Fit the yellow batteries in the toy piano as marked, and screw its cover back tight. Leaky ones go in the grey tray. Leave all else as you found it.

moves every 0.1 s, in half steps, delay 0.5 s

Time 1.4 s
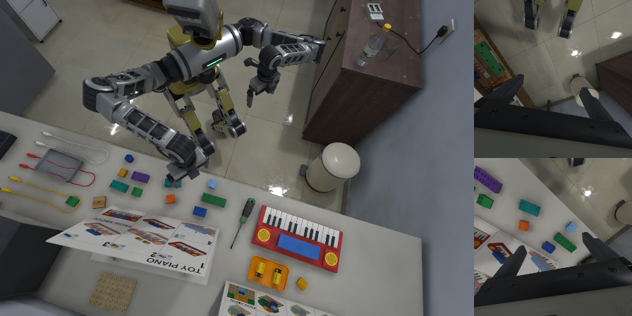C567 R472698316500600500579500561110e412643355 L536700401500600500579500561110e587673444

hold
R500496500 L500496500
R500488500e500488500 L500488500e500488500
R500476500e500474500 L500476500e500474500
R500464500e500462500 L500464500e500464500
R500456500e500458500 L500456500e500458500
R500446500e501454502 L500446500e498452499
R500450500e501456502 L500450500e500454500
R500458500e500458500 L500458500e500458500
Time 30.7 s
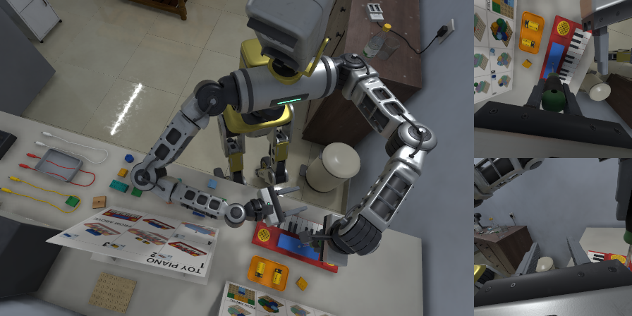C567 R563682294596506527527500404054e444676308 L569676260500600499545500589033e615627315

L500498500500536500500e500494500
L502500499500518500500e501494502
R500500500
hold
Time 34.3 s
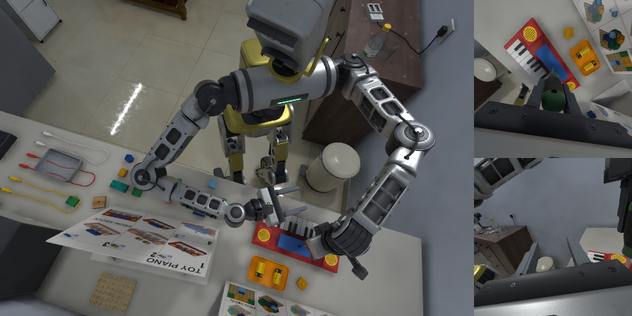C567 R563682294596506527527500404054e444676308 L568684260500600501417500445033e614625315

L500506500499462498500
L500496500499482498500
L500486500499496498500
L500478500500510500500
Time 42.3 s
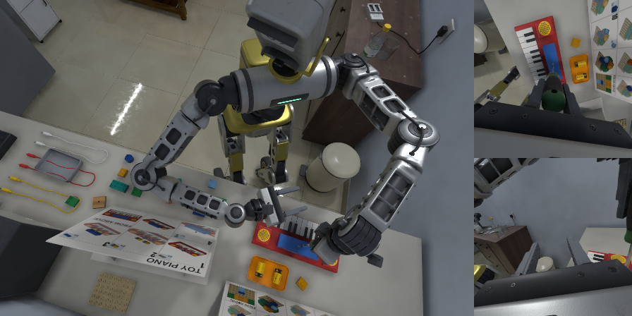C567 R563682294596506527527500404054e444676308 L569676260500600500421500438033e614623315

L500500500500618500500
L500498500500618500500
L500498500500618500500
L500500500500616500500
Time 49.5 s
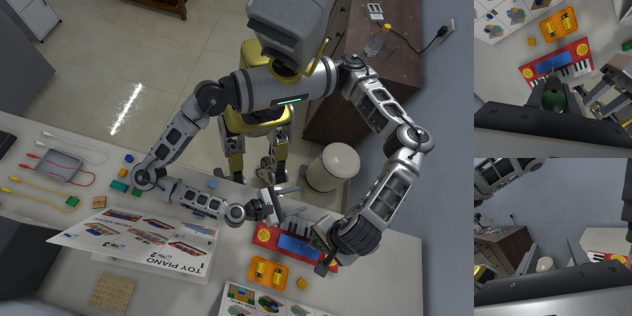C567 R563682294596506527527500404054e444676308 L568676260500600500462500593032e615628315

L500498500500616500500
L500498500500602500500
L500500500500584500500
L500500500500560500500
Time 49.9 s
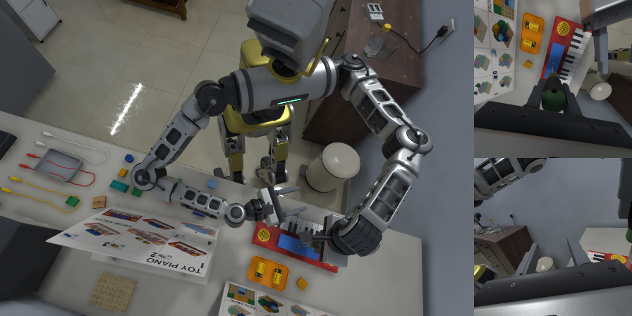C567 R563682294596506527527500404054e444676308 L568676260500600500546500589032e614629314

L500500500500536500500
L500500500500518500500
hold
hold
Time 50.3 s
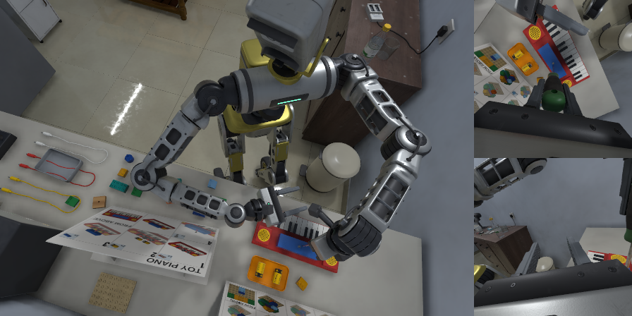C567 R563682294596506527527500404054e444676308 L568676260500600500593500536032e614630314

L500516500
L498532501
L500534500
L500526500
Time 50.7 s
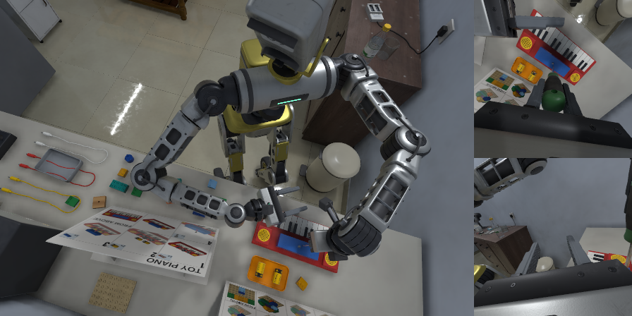C567 R563682294596506527527500404054e444676308 L568676260500600500600500505033e614630314

L501520502
L501516502500498500500
L500510500500490500500
L500506500500476500500
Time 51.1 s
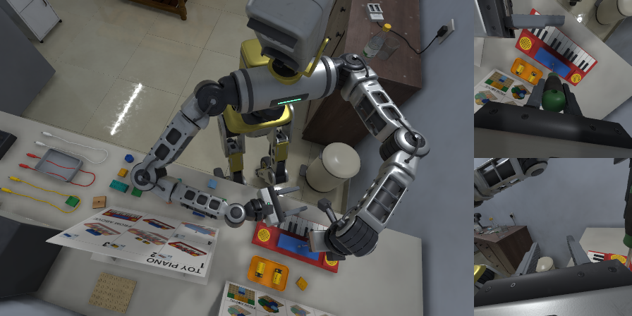C567 R563682294596506527527500404054e444676308 L568679260500600500600500505033e615632314

L500506500500452500500
L500506500500428500500
L500506500500406500500
L500506500500390500500
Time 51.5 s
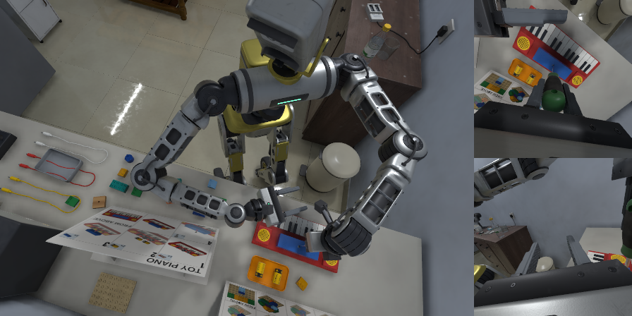C567 R563682294596506527527500404054e444676308 L568684260500600500600500507033e616634314

L500506500500382500500
L500506500501382502500
L500506500501382502500
L500506500500382500500
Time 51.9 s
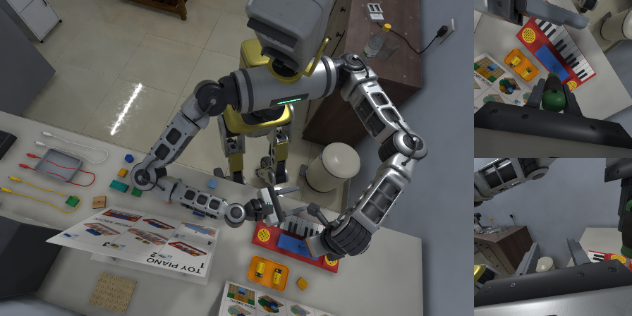C567 R563682294596506527527500404054e444676308 L568684260500600500589500546033e615634314

L500506500500380500500e500492500
L500506500500380500500
L500506500500382500500
L500506500500382500500
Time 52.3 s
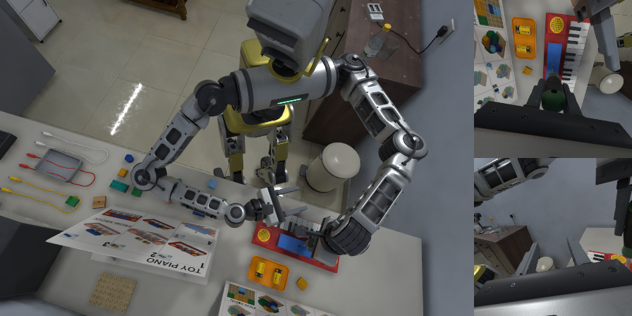C567 R563682294596506527527500404054e444676308 L568683260500600500524500597033e616634314

L500506500500380500500
L500506500500380500500
L500506500500382500500
L500506500500382500500
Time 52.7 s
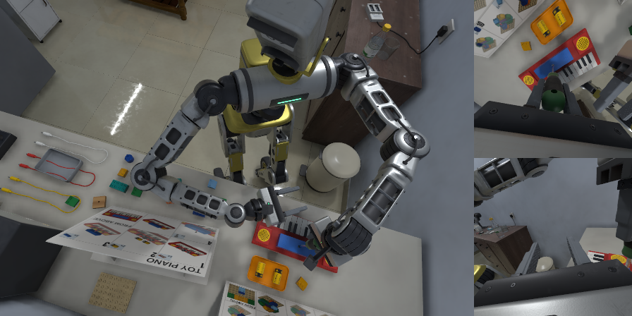C567 R563682294596506527527500404054e444676308 L568683260500600500450500586033e616632314

L500508500500382500500
L500508500500382500500
L500508500500380500500
L502508499500382500500
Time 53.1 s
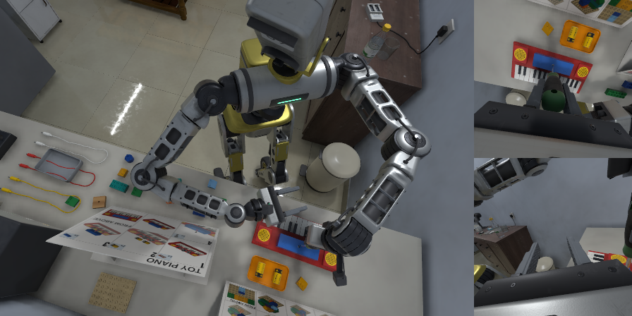C567 R563682294596506527527500404054e444676308 L568683260500600500400500506033e616631314

L501508498502396499500
L501508498502414499500
L500508500499440498500
L500506500499464498500
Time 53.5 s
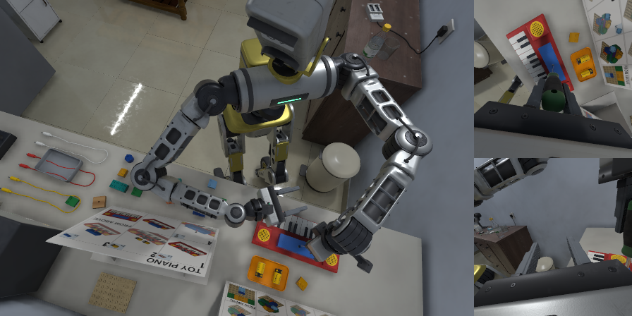C567 R563682294596506527527500404054e444676308 L568683260500600500423500436033e616630314

L501496498500482500500
L501484498
L500476500499508498500
L497478503499526498500
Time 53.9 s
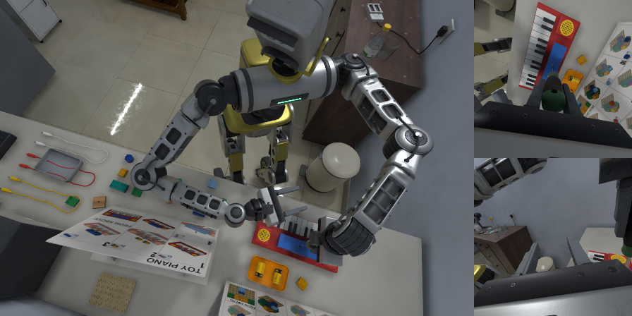C567 R563682294596506527527500404054e444676308 L568683260500600500494500400033e616629315

L498482501500548500500
L500484500500570500500
L502484499500592500500
L500484500500608500500
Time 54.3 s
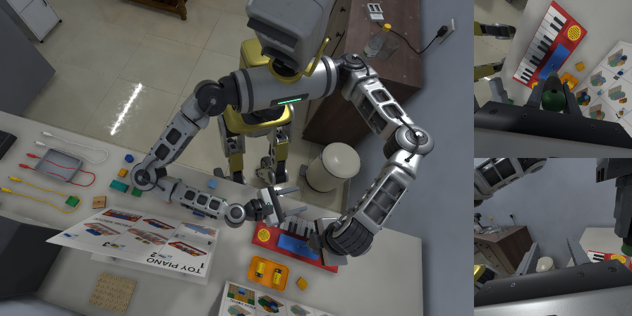C567 R563682294596506527527500404054e444676308 L569682260500600500506500400033e615629315

L500488500500616500500
L502494499502618499500
L502498499502618499500
L500500500500616500500
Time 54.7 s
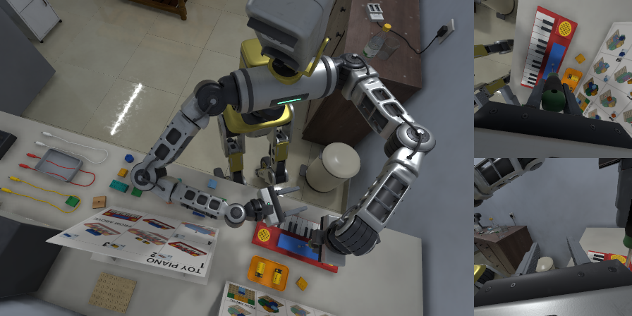C567 R563682294596506527527500404054e444676308 L568678260500600500464500407032e615627315

L500500500500616500500
L502500499500618500500
L499500498500618500500
L500500500501618502500
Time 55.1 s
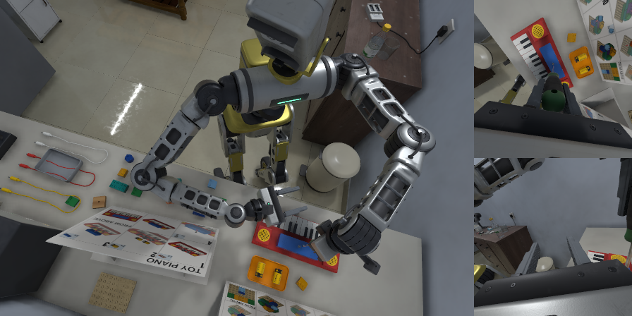C567 R563682294596506527527500404054e444676308 L568676260500600500410500456032e615627315

L498500501501618502500
L500500500500616500500
L499500498500616500500
L498498501500618500500
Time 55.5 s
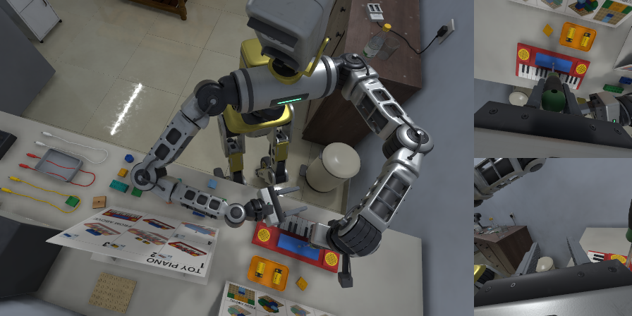C567 R563682294596506527527500404054e444676308 L569676260501600500409501540032e615628314

L498500501500618500500
L500500500500618500500
L500500500500616500500
L500500500500614500500
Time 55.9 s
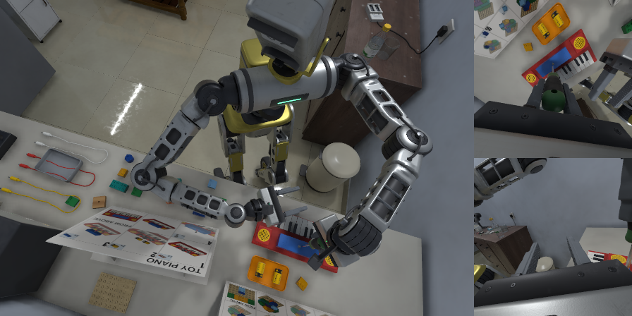C567 R563682294596506527527500404054e444676308 L568676260500600500472500596032e615630314

L500500500500602500500
L500500500500584500500
L500500500500560500500
L500498500500538500500
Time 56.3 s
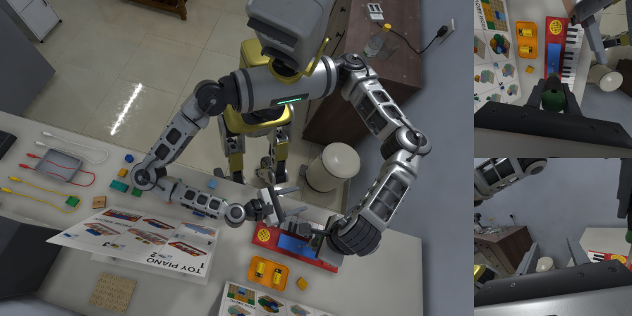C567 R563682294596506527527500404054e444676308 L568676260500600500564500577032e615630314

L500498500500518500500
hold
hold
L498516501
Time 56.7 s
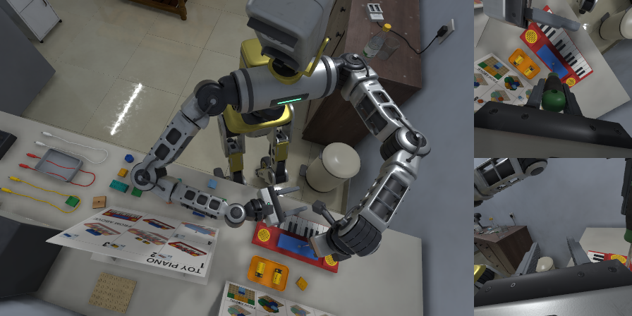C567 R563682294596506527527500404054e444676308 L568676260500600500598500518032e615631314

L498532501
L500536500
L502526499
L502520499
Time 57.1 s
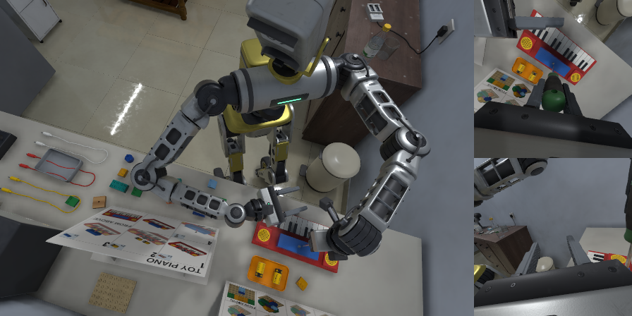C567 R563682294596506527527500404054e444676308 L568676260500600500600500506033e615631314

L502514499
L500508500500490500500
L500506500500476500500
L500506500500456500500
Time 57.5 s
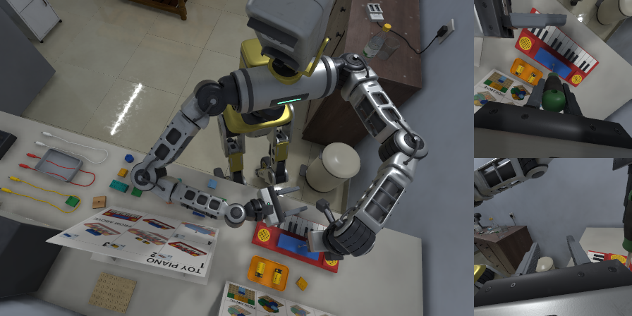C567 R563682294596506527527500404054e444676308 L568682260500600500600500506033e615634314

L500506500500434500500
L500506500500414500500
L500506500500398500500
L500506500500392500500
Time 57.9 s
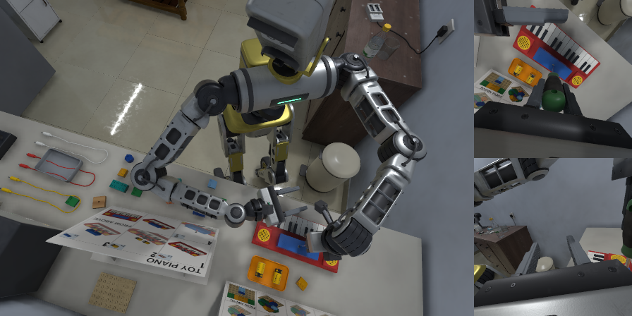C567 R563682294596506527527500404054e444676308 L568683260500600500599500511032e615635314

L500506500500390500500
L500506500500390500500
L500506500500390500500
L500506500500390500500
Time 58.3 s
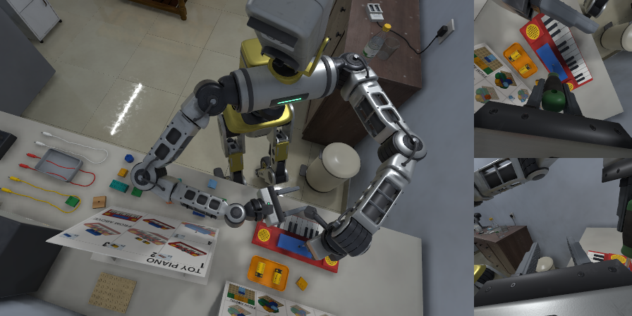C567 R563682294596506527527500404054e444676308 L568683260500600500580500559033e615635314

L500506500500390500500
L500506500500390500500
L500506500498390501500
L500506500498390501500
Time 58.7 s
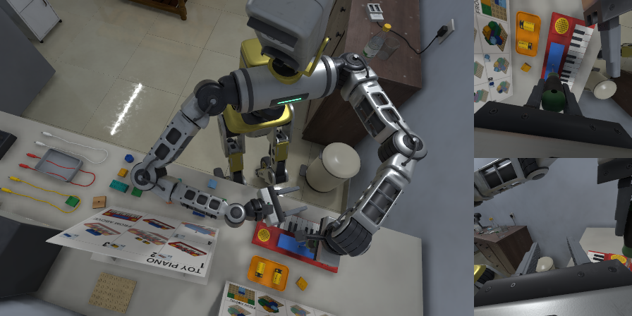C567 R563682294596506527527500404054e444676308 L568683260500600500523500597033e615634314

L499506498500390500500
L499506498500390500500
L500506500500392500500e500492500
L500506500498392501500
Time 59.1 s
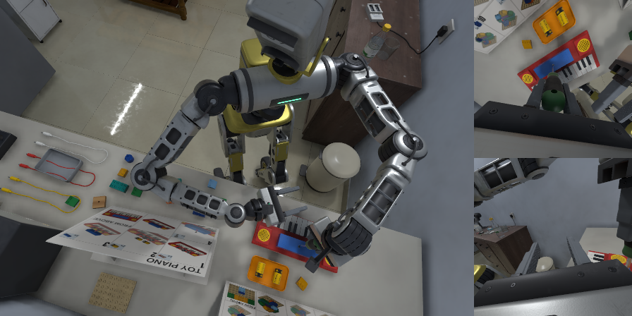C567 R563682294596506527527500404054e444676308 L568683260500600500437500578033e616634314

L499506498499390498500
L499506498499390498500
L499506498500392500500
L502506499500404500500
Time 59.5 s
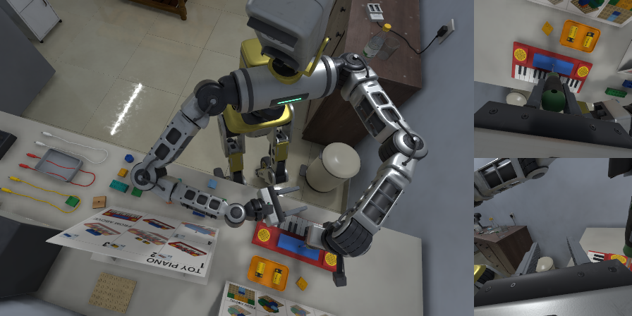C567 R563682294596506527527500404054e444676308 L568683260500600500400500509033e616633314

L500506500500420500500
L500506500499444498500
L500506500499466498500
L502506499500482500500
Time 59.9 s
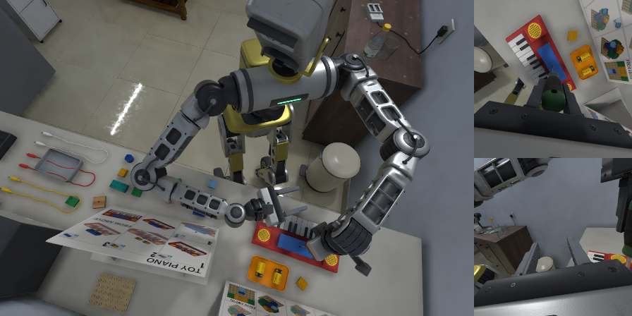C567 R563682294596506527527500404054e444676308 L568683260500600500424500435033e615632314

hold
hold
hold
R502506493487500504500 L500498500
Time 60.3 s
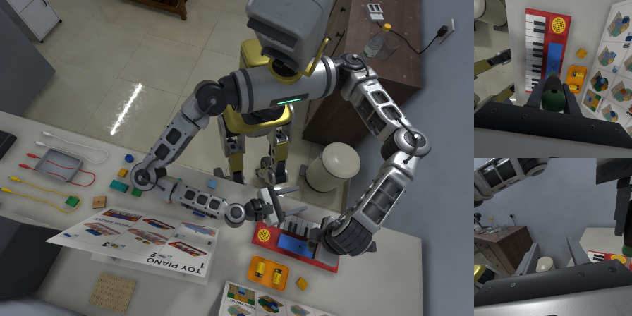C567 R563682294596506527527500404054e444676308 L568683260500600500463500407032e615631314

R504512486469498507505 L500488500
R508522477444492515500 L500472500
R510528470425486521500 L504458499
R511532466415478523500 L516442506500496500500
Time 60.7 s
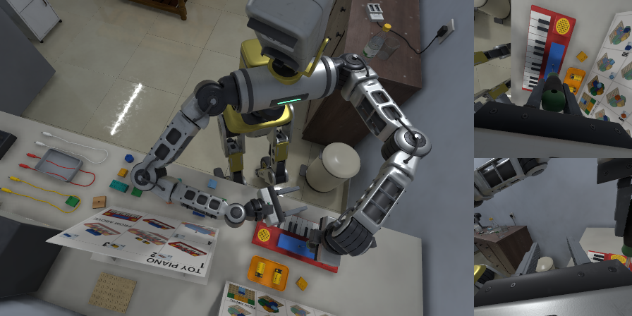C567 R563682294596506527527500404054e444676308 L568683260500600500471500404032e616631314

R508534464414470526500e534458454 L535432512500492500500
R508534464416464527500e541458454 L561438523500486500500
R506532465421458528505 L585452533500480500500
R507532462425452529500 L594458536500478500500
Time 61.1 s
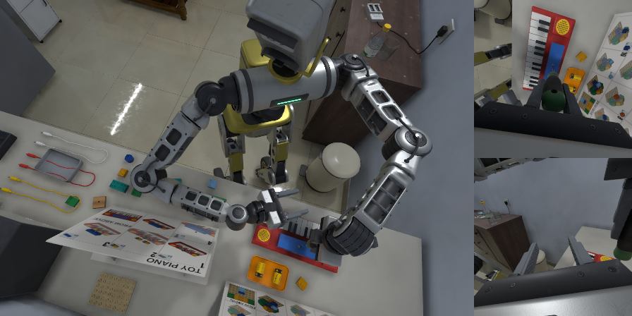C567 R564685290594522527532473409059e446672303 L568679260500600500471500404032e615629315

R506532463428448530500 L596458534502478499500
R506532463435442532500 L593460532502478499500
R503530461439436533500 L591460533502478499500
R503528461445432533500e575462471 L589462534500478500500e553478551
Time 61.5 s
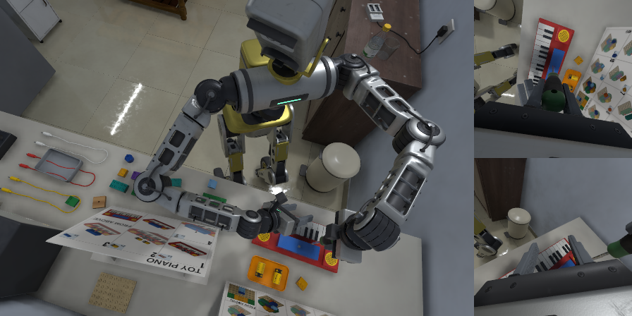C567 R566692282581554524558435450059e455664293 L578667264500600500478500402032e626622320

R503528461450428536500 L583464532500480500500e545472551
R503526461457424538500 L561472523500484500500e530480539
R504526463464424540505 L538482514502490499500
R502526464474428537500 L516492506
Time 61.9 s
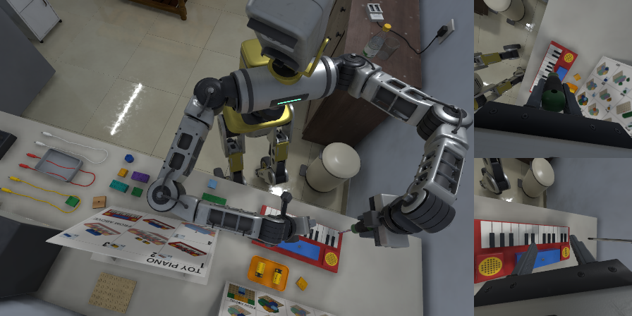C567 R567699274556581517580441514064e469658286 L598658271500600500495500400032e640619330

R502526470481438533500
R502530479489456524497 L500500500
R502530487492472515500
R500522494
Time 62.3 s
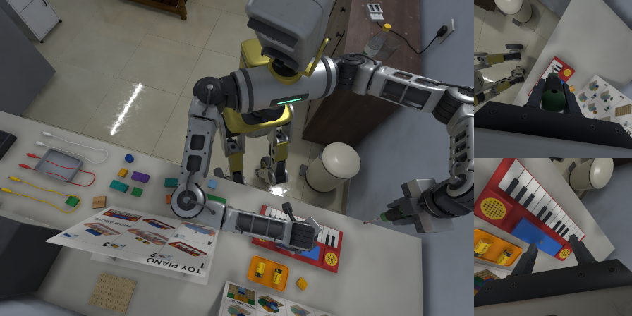C567 R568705266525596508566477571064e487650282 L614651277500600500508500400032e648615338

R499512498499496502500
R500506500500500500500
R501504502
hold
